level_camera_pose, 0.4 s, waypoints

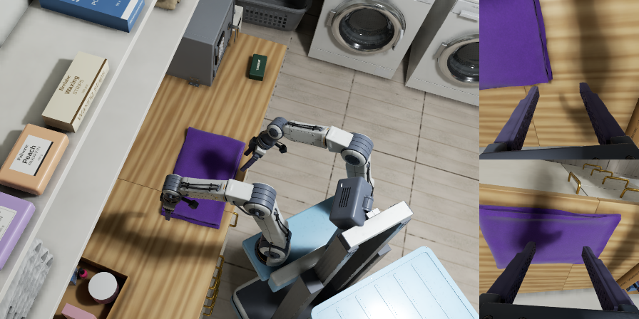R 169 1792 964, -40 91 -8, -20 -17 -96, 70. L -108 1797 751, -7 99 8, -28 5 -96, 61. Camera 2822, 7 88 47, 100 -8 0
R542948491460591492480483404070 L473949438493599508472505404061

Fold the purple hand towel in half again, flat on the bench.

R553938512467594499475491403080 L484938407492600503472501404080
